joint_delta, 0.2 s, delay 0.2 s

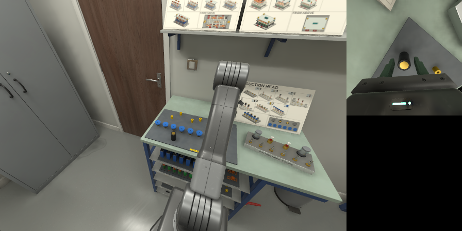R joints 0 53 64 0 64 49, 673 -63 931, 0 0 -100, -75 -66 0, 54. Torso joints 480. Base. Camera -87 31 1533, 73 28 -63, 36 -93 0

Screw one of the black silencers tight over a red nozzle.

R501503500500497494470
